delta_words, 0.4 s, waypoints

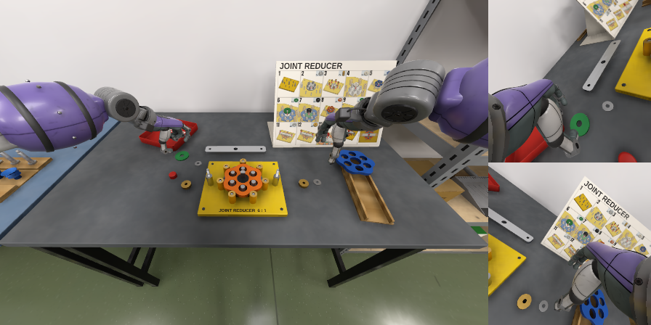R 232 297 355, 0 100 0, 0 0 100, 76, tips 16 2 126, 22 93 125, 5 93 127, -10 35 64. L -231 368 447, 0 100 0, -51 0 -86, 35, tips 15 -12 111, 15 -82 112, 6 -43 74, -10 -41 66. Base. Head 0 45. Camera 414, 0 71 71, 100 0 0

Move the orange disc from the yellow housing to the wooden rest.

R left 3 near 1 ccw 1 open 20t499490499i502527492m500529494r500500500 L left 1 up 3 away 1 close 1t500501501i500500500m500500500r500500499 E501500
